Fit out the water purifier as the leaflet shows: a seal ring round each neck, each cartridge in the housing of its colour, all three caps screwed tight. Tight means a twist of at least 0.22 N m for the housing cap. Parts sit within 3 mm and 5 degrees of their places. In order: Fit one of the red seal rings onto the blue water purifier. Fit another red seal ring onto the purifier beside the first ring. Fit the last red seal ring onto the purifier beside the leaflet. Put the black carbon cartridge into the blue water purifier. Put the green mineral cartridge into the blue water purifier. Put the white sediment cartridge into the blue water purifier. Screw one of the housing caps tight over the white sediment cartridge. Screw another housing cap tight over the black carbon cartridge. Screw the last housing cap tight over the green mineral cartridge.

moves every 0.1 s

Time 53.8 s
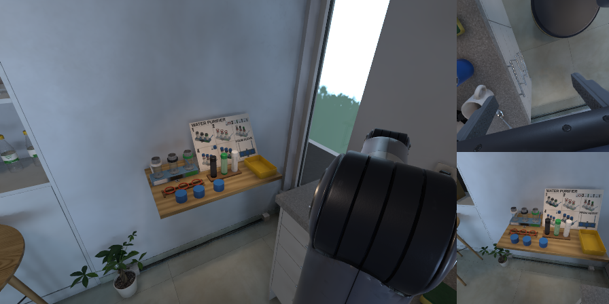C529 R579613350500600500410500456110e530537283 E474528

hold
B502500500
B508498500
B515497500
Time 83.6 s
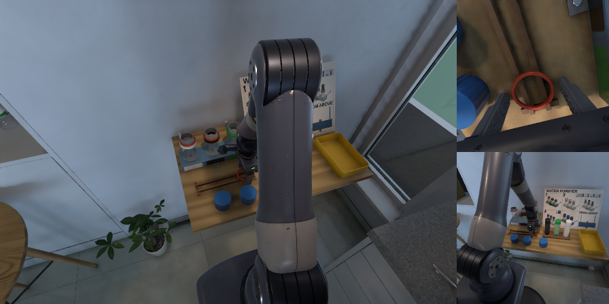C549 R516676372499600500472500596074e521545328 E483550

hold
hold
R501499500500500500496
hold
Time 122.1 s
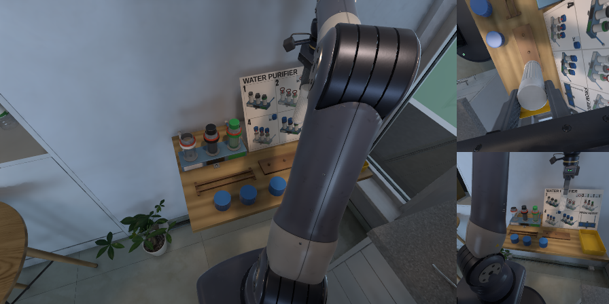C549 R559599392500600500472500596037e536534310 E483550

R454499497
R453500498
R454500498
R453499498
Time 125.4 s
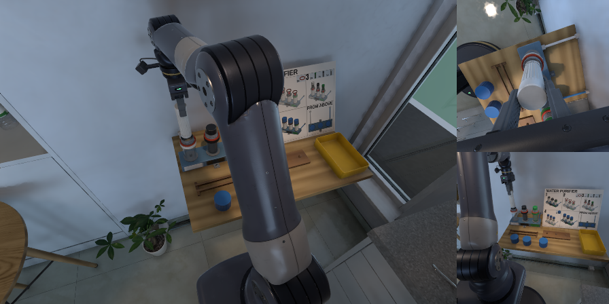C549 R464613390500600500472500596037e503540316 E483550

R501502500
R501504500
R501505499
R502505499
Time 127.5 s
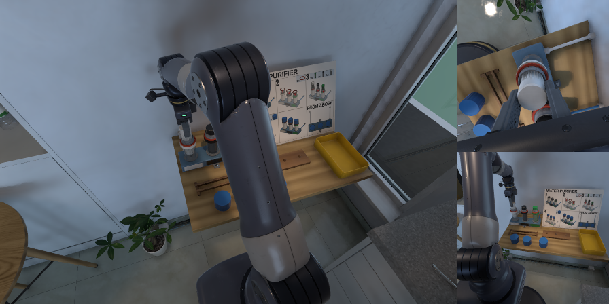C549 R464636390500600500472500596037e500544322 E483550

R501508500
R501505500
R501504500
R501504500
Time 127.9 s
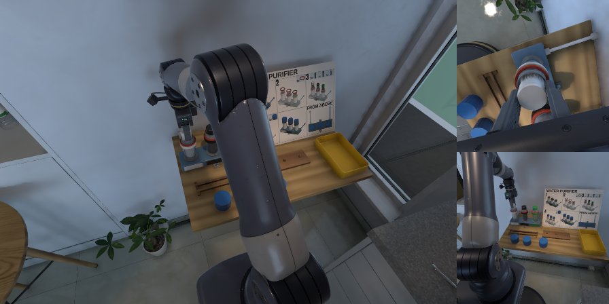C549 R464639390500600500472500596037e500545323 E483550

R501504499
R501504499
R500504499
R500502500
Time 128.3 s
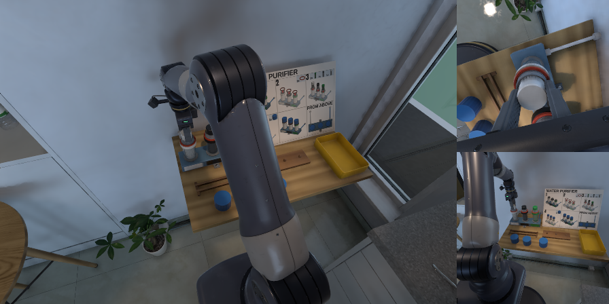C549 R464641390500600500472500596037e499546323 E483550

R501501500
R501502500
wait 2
R501500500
R501498500500500500539
hold
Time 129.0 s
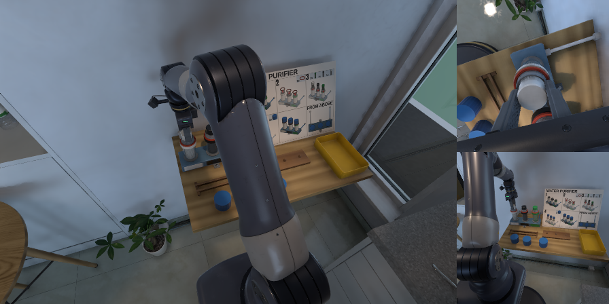C549 R464642390500600500472500596037e499546323 E483550

hold
hold
hold
hold
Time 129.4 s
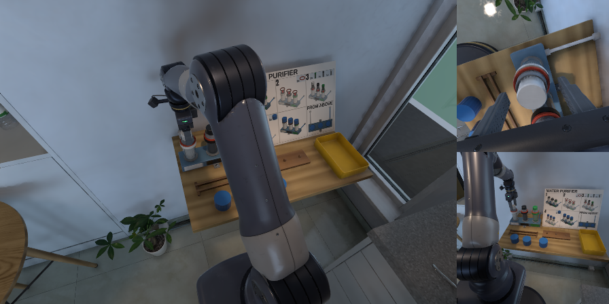C549 R464641390500600500472500596076e499546323 E483550

hold
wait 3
R501495499
R501490499500499501500
R501485499500497501500
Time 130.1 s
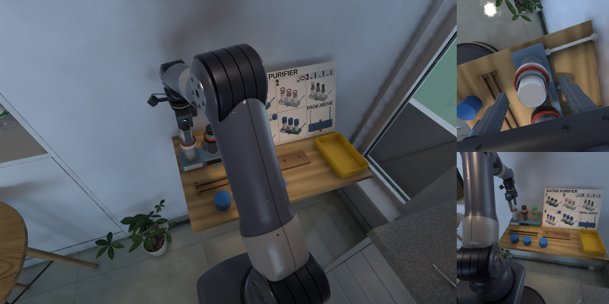C549 R464639390499600500472500596076e500545322 E483550

R502482499500494500500
R502479498500488500500
R502477497500484500500
R504477494500482500500
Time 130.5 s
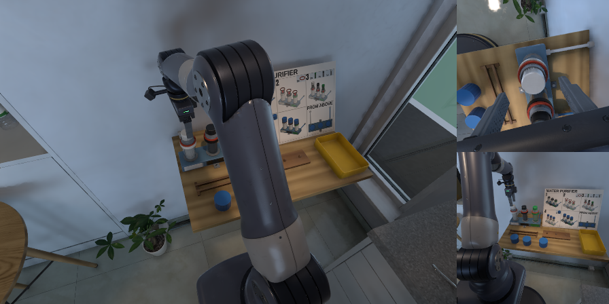C549 R464632390499600500459500591076e501542319 E483550

R507481489500482500500
R511487484500482500500
R513493482500482500500
R514498480500482500500
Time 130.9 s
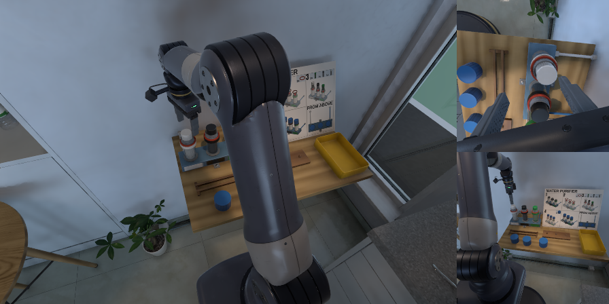C549 R468625384499600500433500574076e505537313 E483550

R514501480500482500500
R514503480500482500500
R514505480500482500500
R514505481500482500500
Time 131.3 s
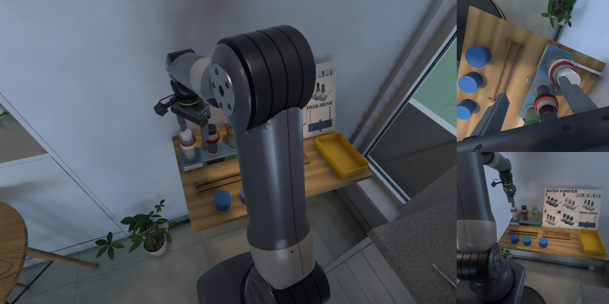C549 R473626375499600500415499553076e509533306 E483550

R515505481500482500500
R514505480500483500500
R514505480500482500500
R515505480500482499500
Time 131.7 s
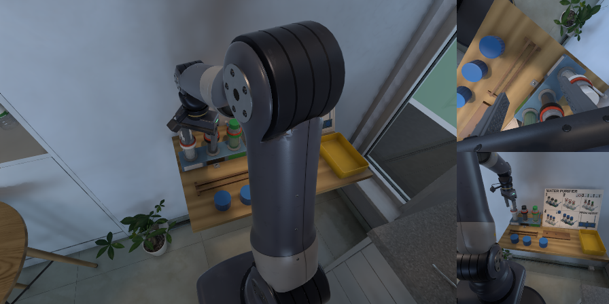C549 R479629368499600500405499531076e513530300 E483550

R515505480500482499500
R514505481500482500500
R514505480500482500500
R514505480500482500500
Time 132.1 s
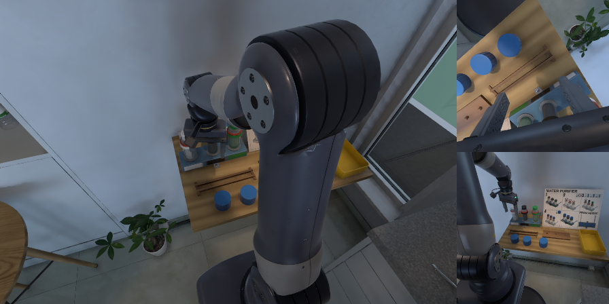C549 R485631359500600500400500504076e516527293 E483550

R514506480500482500500
R513507481500482500500
R512509482500482500500
R512512483500482500500
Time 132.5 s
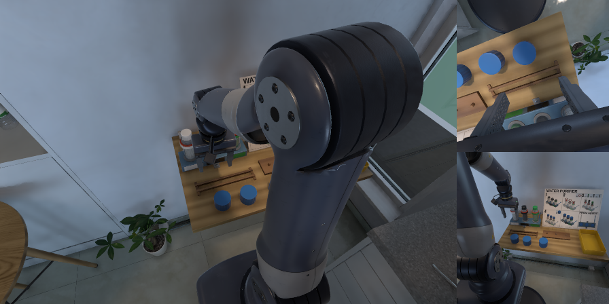C549 R491635350500600501404500472076e519526288 E483550

R511515485500483500500
R509518487500483499500
R508520490500482499500
R505522493499482500500
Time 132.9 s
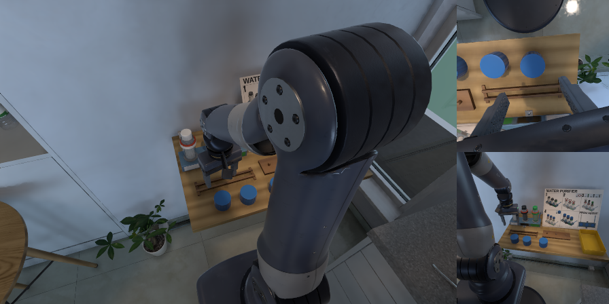C549 R495643344500600501415500448076e520526288 E483550

R503523495499482500500
R502524498500482500500
R501524499501482500500
R501523500500482500500
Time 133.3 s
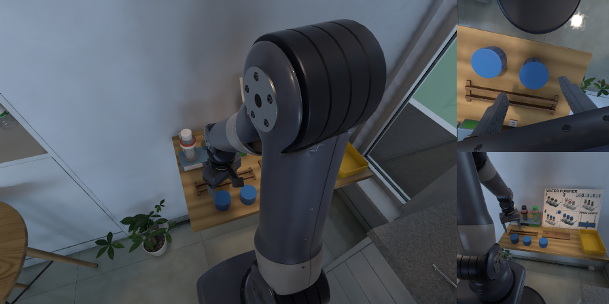C549 R495653343500600500433500426076e516528295 E483550

R500523499500482500500
R500523500500482500500
R500523500500483500500
R501524500500487500500
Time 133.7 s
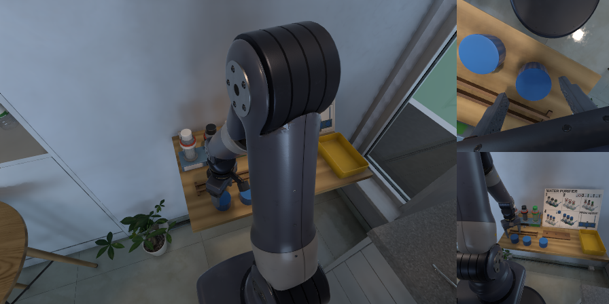C549 R495662343500600500452500412076e512532305 E483550

R500523500500492500500
R500520500501496500500
R501516500
R501511499500500501500
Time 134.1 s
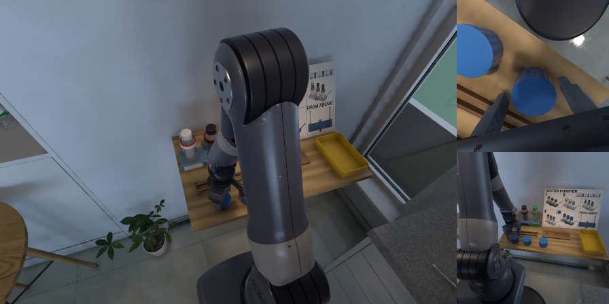C549 R495673343500600500462501407076e508536313 E483550

R501508499
R501504499
R501501500
hold
hold
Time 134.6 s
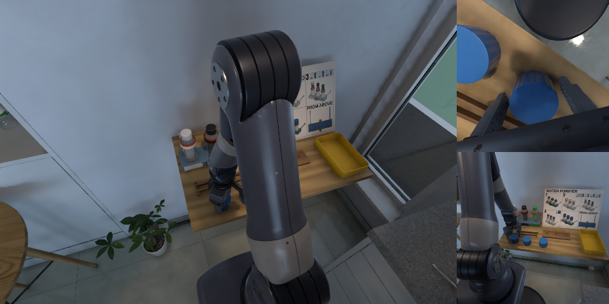C549 R495675343500600500462500407076e508538315 E483550

hold
hold
R500500500
hold
R500500500
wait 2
R499499499
R498499499500500500496
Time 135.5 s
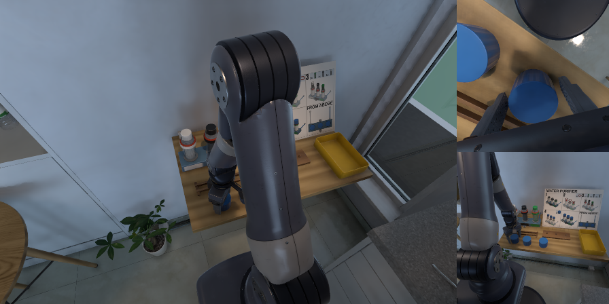C549 R495675343500600500462500407076e508538315 E483550

hold
hold
R501500500500500500496
hold
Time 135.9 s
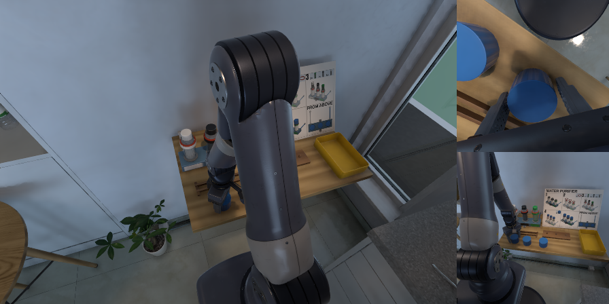C549 R494675343500600500462500407068e507538315 E483550

R501500500500500500496
hold
R500499499500500500496
hold
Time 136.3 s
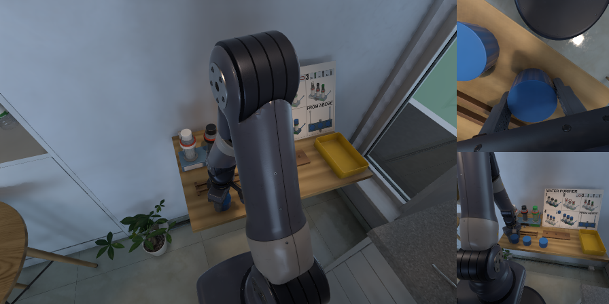C549 R494675343500600500462500407060e507538315 E483550

R501500500500500500496
R501500500
R501500500500500500496
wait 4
R500495499
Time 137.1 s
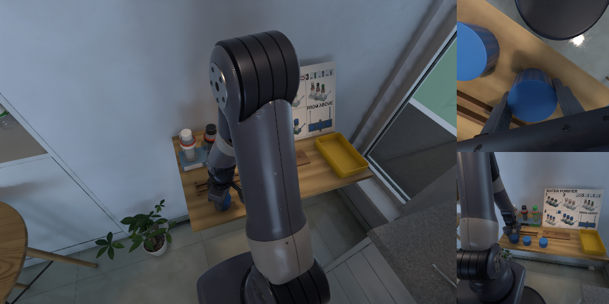C549 R495675343500600500462500407057e507538315 E483550

R500489499500499500500
R501482500500495500500
R501477500500489500500
R501472500500485500500
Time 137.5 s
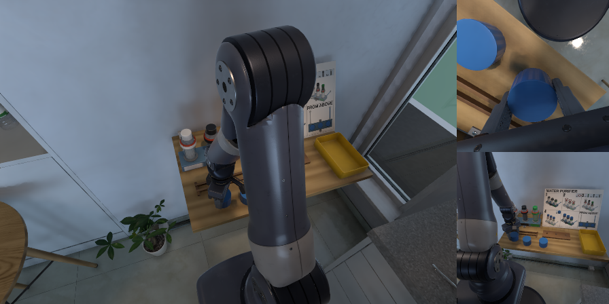C549 R495668343500600500470500404057e510534308 E483550

R501470499500482500500
R501469499500481500500
R500469500500481500500
R500470501500481500500
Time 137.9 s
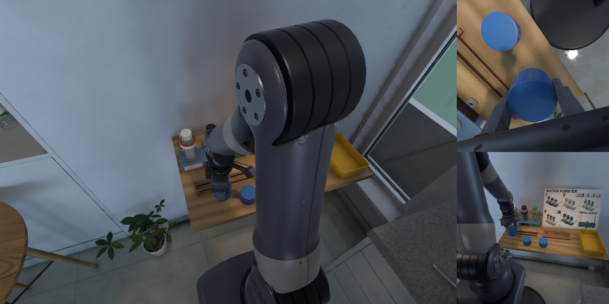C549 R494655343500600501498501400057e516528296 E483550

R500470500500481500500
R500470500500482500500
R500470500500482500500
R500469501500481500500
